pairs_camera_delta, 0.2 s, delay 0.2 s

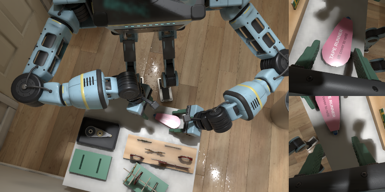R 16 54 1003, 34 43 84, -37 88 -30, 57. L 122 105 1031, -66 11 74, 21 -92 32, 65. Base. Camera 1819, -4 -33 -94

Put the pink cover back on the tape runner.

R: position x=-2 y=-1 z=-1 rotation rx=+0.0 ry=-0.2 rz=-0.5 grip=+40 | L: position x=+2 y=-1 z=-3 grip=+8
